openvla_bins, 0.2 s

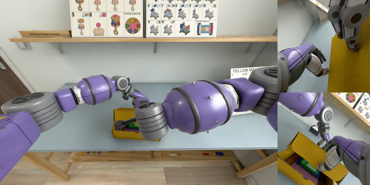R 4 103 437, -2 62 79, -5 -78 62, 52, tips 15 14 125, 21 81 126, 4 81 125, -13 79 122. L 5 92 595, 0 81 58, -90 25 -35, 26, tips 15 -26 124, 21 -67 125, 4 -67 125, -12 -68 122. Base. Head 0 36. Camera 478, 0 -81 -58

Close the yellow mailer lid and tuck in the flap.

129 132 130 143 126 128 87 129 130 127 128 127 128 128 126 127 128 127 128 128 128 128 128 128 128 69 128 128 128 128 128 128 128 128 128 128 128 128 128 128 128 128 128
